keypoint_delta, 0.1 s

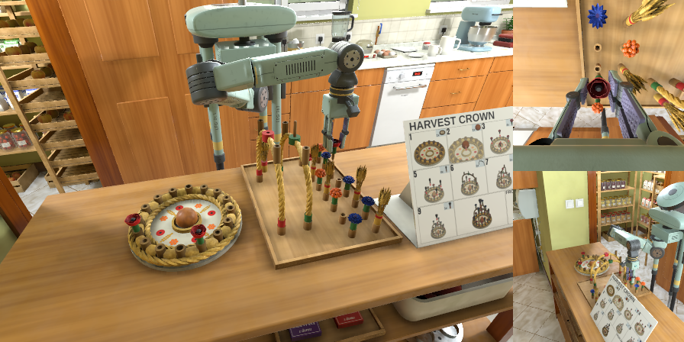R 223 388 747, 0 100 0, -97 0 -22, 32. Base. Camera 522, -2 54 84, 100 4 0

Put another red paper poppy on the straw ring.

R492465502496500499504500501 B500500500
